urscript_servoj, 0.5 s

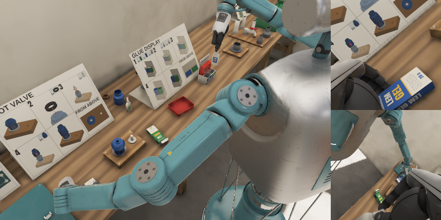R joints 94 -2 -59 56 109 -99 -65, 463 69 1094, -4 6 -100, -64 77 7, 0, tips 15 36 124, 16 54 126, 7 45 62. L joints 134 120 -142 51 128 -44 -59, 184 747 777, 6 -13 -99, -91 -41 0, 35, tips 15 -21 124, 21 -71 125, 4 -72 125. Torso joints 289. Base. Camera -311 590 1628, 66 -25 -71, -35 -94 0
servoj([1.6488, -0.0346, -1.0380, 0.9855, 1.9027, -1.7219, -1.1381]) # right
rq_move(255) # right
set_thumb([0.015, 0.036, 0.124]) # right
set_index([0.016, 0.054, 0.126]) # right
set_middle([0.007, 0.045, 0.062]) # right
servoj([2.3381, 2.0961, -2.4707, 0.8909, 2.2408, -0.7694, -1.0215]) # left
rq_move(162) # left
set_thumb([0.015, -0.021, 0.124]) # left
set_index([0.021, -0.071, 0.125]) # left
set_middle([0.004, -0.072, 0.125]) # left
set_torso([0.289])
set_base([0.000, 0.000, 0.0000])

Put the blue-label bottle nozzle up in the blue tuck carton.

servoj([1.7951, -0.0410, -1.1931, 1.0908, 2.1091, -1.5828, -1.0079]) # right
set_thumb([0.015, 0.043, 0.122]) # right
set_index([0.017, 0.046, 0.124]) # right
servoj([2.0678, 2.0768, -2.1985, 1.0999, 2.1146, -0.7328, -0.8225]) # left
rq_move(202) # left
set_thumb([0.016, -0.033, 0.122]) # left
set_index([0.020, -0.061, 0.123]) # left
set_middle([0.004, -0.067, 0.124]) # left
set_torso([0.292])
